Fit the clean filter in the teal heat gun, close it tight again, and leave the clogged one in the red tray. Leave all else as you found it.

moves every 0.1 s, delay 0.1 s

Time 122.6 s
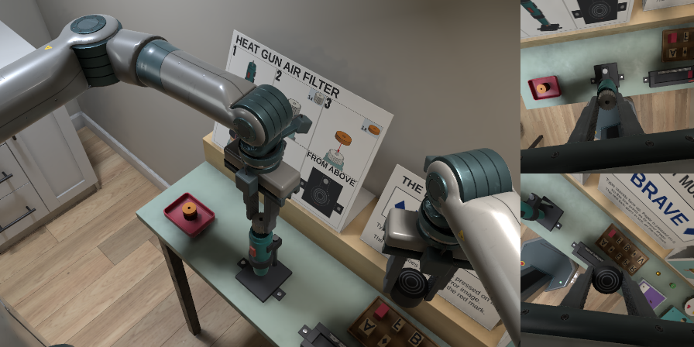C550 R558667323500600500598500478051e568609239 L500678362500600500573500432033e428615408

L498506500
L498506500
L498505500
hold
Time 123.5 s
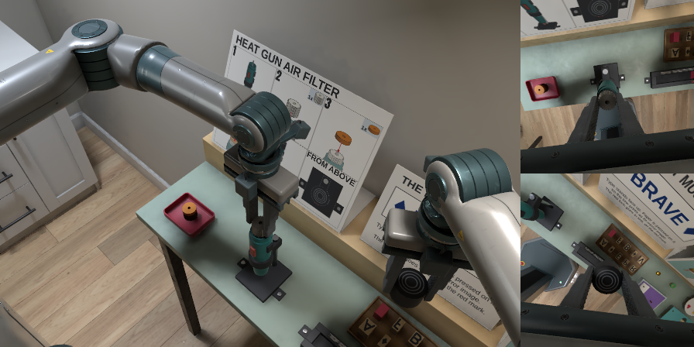C550 R558668323500600500598500478051e568609239 L500681362500600500573500432033e428616408

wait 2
L499499500
hold
L499499499
L499499498
hold
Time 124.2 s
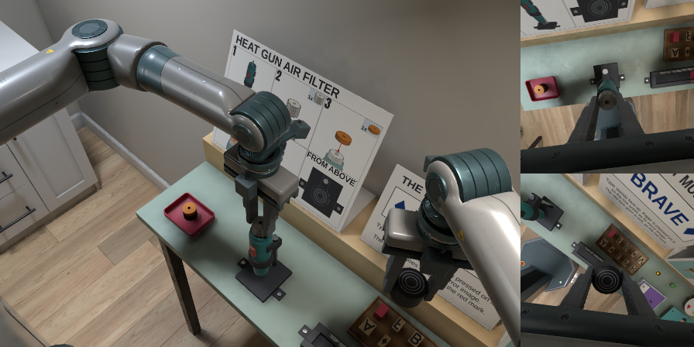C550 R558667323500600500598500478051e568609239 L500681362500600500573500432033e428616408

L499499498
L499500498
hold
hold
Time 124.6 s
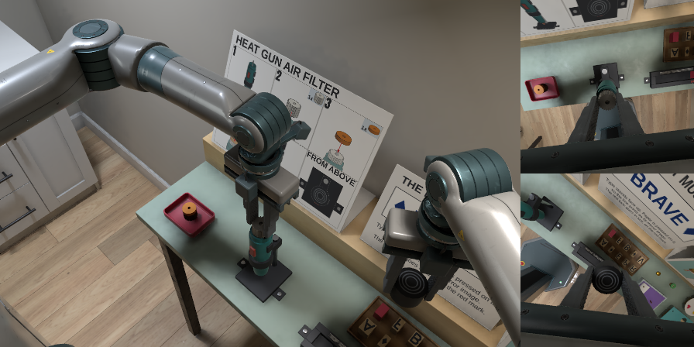C550 R558667323500600500598500478051e568609239 L500681362500600500573500432033e428617408

L498500499
L498502499
L498505499
L498506500
L498507500
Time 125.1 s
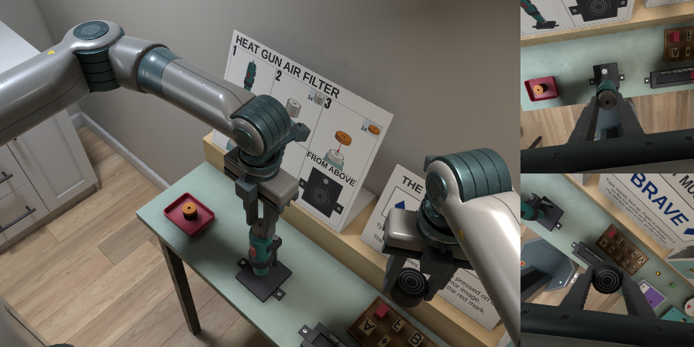C550 R558667323500600500598500478051e568609239 L500683362500600500573500432033e428617408

L498507500
hold
hold
hold
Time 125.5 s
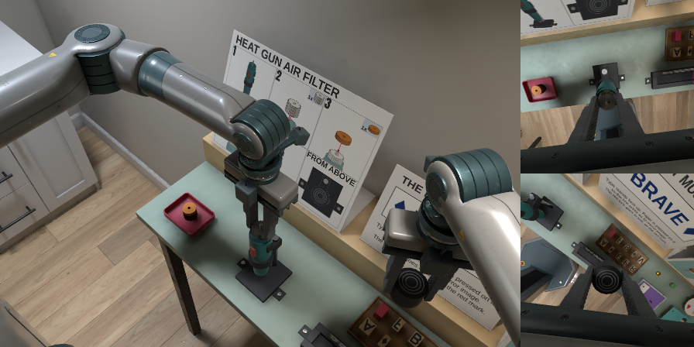C550 R558667323500600500598500478051e568609239 L500684362500600500573500432033e428619408

L498501500500500500514
hold
hold
hold
L499496500
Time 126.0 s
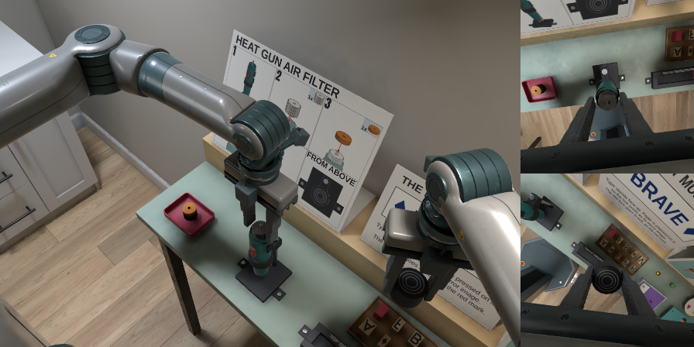C550 R558668323500600500598500478051e568609239 L500685362500600500573500432047e428619408

L499485500
L497475503
L486472511
L473475522
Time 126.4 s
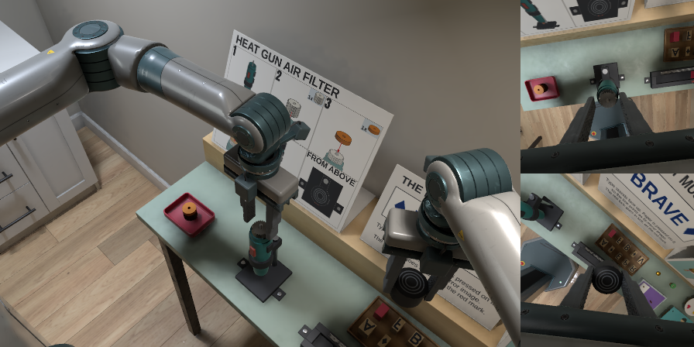C550 R558668323500600500598500478051e568609239 L499679363500600500573500432047e427616409

L460485533
L452495541
L450505545e446505530
L450512546e444507528
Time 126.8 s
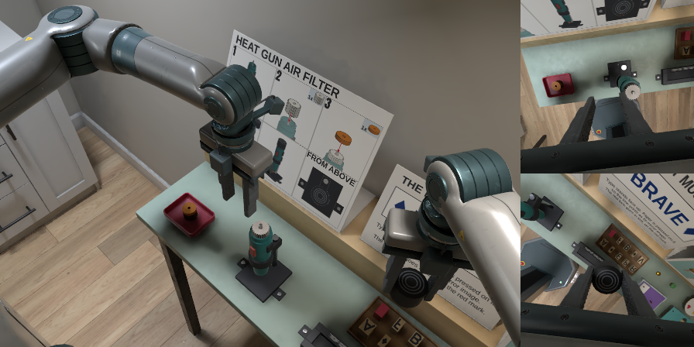C550 R557667323500600500598500478051e568609239 L485676375501600500573499432047e412615418

L451520545
L453527545
L454532544
L457535543
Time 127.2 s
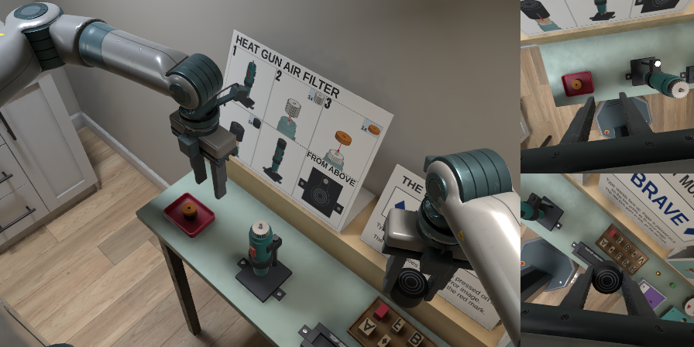C550 R558667323500600500598500478051e567609239 L471684390501600500573499432047e393619426

L460540539
L464544535
L470548528
L477550521e474524501
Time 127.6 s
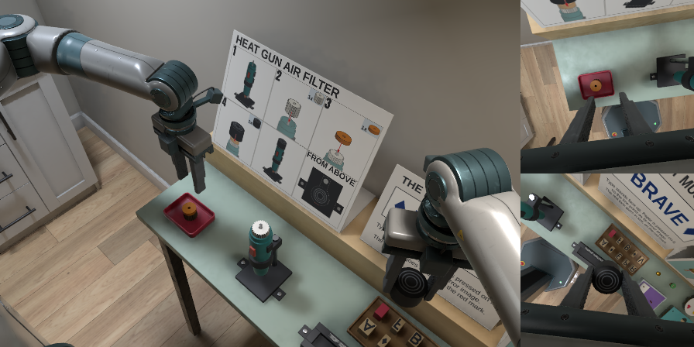C550 R557667323500600500598500478051e567609239 L459698402500600499573499432047e378628429

L484552514
L490552508
L494547504
L497538501
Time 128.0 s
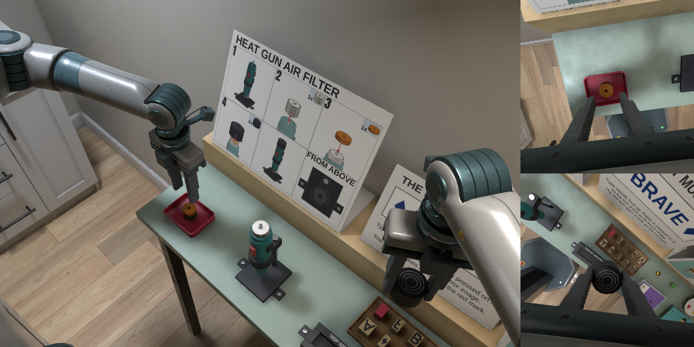C550 R558667323500600500598500478051e568609239 L455715405500600500573500432047e374636428

L498524500
hold
hold
hold
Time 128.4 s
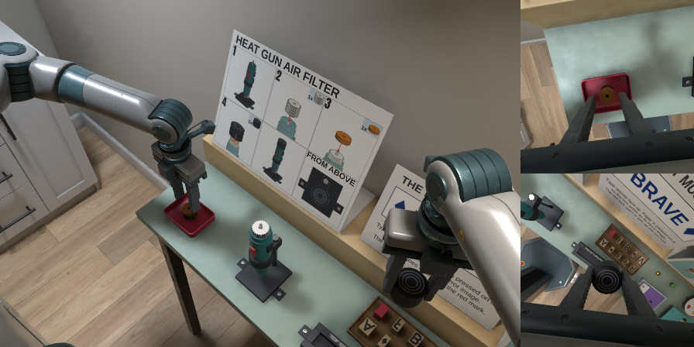C550 R558667323500600500598500478051e567609239 L455721405500600500573500432047e374640427

hold
L498506500
L499512500
L498516500
L498516500
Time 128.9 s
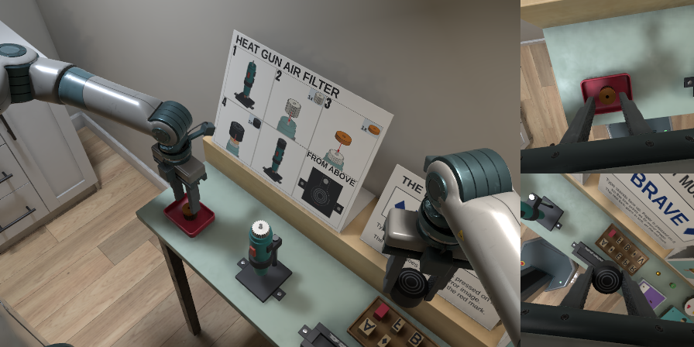C550 R558667323500600500598500478051e567609239 L455723405500600500573500432047e374642427

L498511500
hold
hold
hold
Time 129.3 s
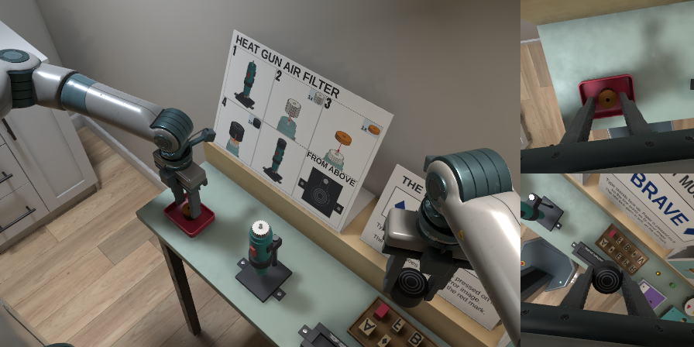C550 R558667323500600500598500478051e567609239 L455727406500600500573500432047e373643426

L499499500500500500479
hold
hold
hold
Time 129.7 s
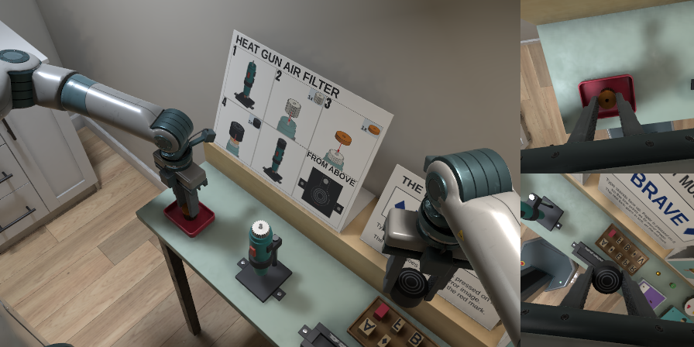C550 R558667323500600500598500478051e567609239 L455727406500600500573500432034e374643426

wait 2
L499487499
L499473499
L498456500e499475506
L497445500e498468507
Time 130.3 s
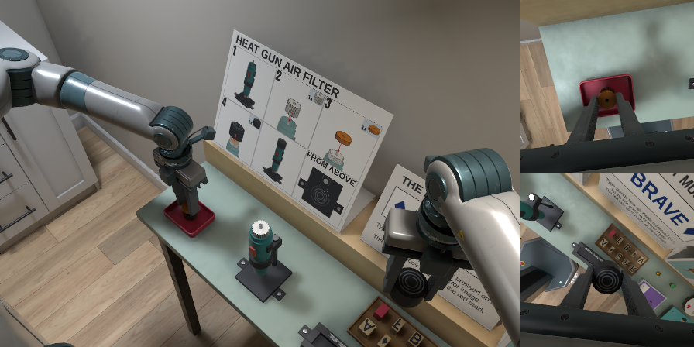C550 R558668323500600500598500478051e567609239 L455722406500600500573500432034e373640427

L500438497
L506436492
L515438485
L523441477
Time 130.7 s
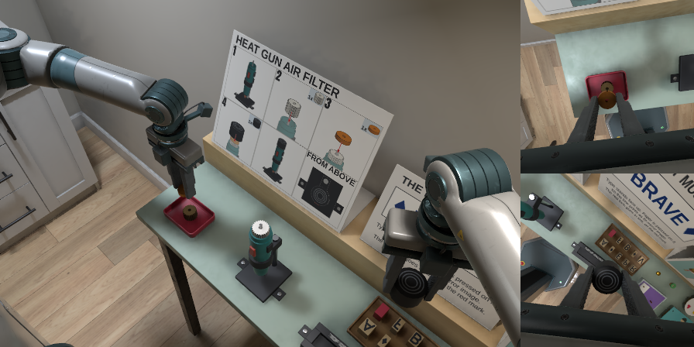C550 R557667323500600500598500478051e567609239 L456703404501600500573500432034e375629429

L531448468
L536454462e551474491
L540458460e554474488
L541461459
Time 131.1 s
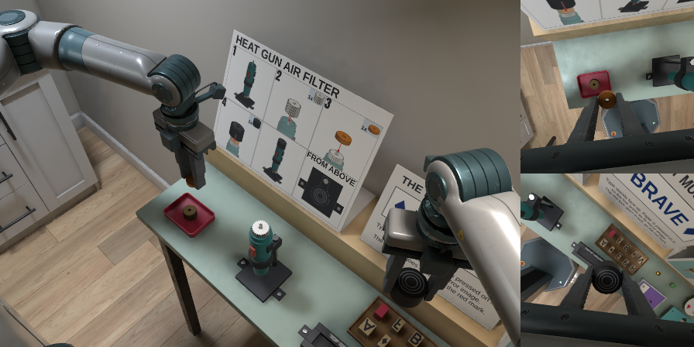C550 R558667323500600500598500478051e568609239 L466687395500600500573500432034e390620427

L541466457
L541471455
L543477453
L545482452
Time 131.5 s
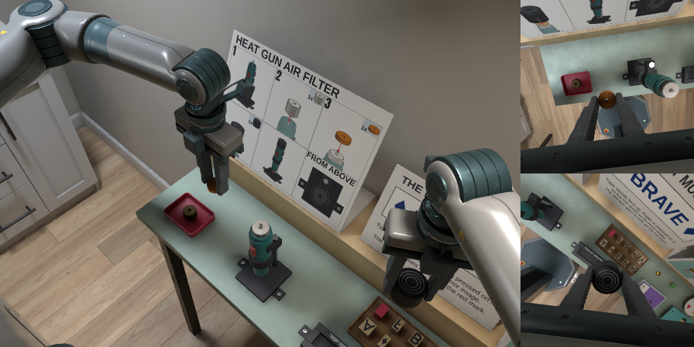C550 R558667323500600500598500478051e568609239 L480676381500600500573500432034e408614420

L545489452
L543496455
L533506465
L521512476
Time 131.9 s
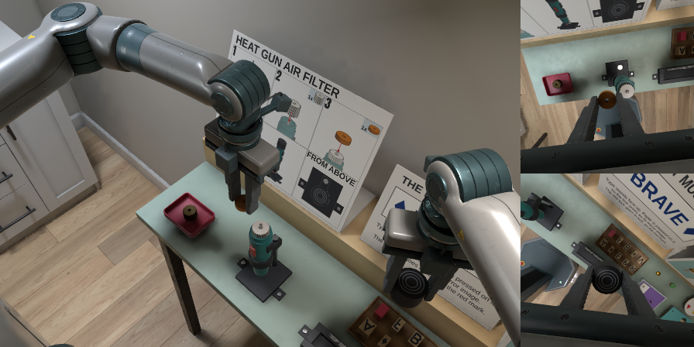C550 R558668323500600500598500478051e568609239 L495673366499600500573500432034e425612410

L509512487
hold
L500502498
hold
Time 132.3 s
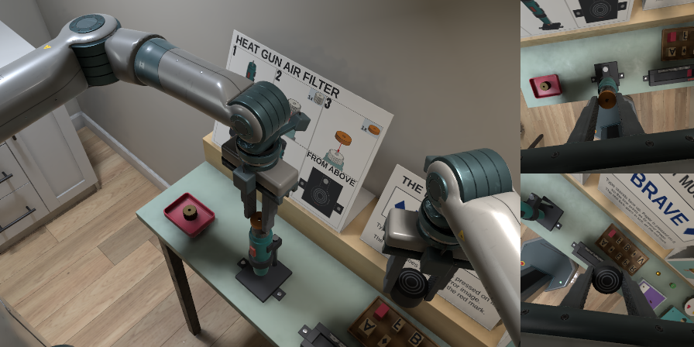C550 R558667323500600500598500478051e568609239 L499676362500600500573500432034e428614408

hold
hold
L499500500
L499501501
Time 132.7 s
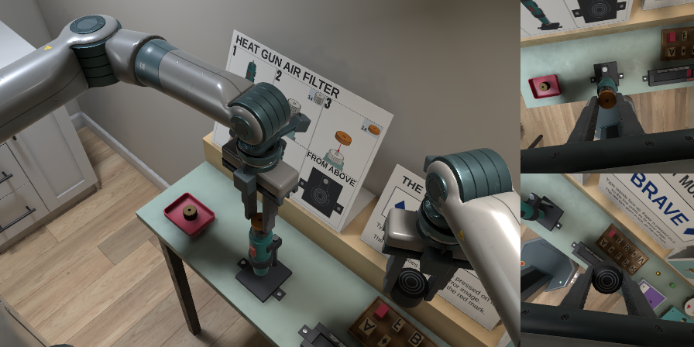C550 R558667323500600500598500478051e568609239 L499676362500600500573500432034e428614408

L499503501e500500500
L499505500
L499506500
L498507500
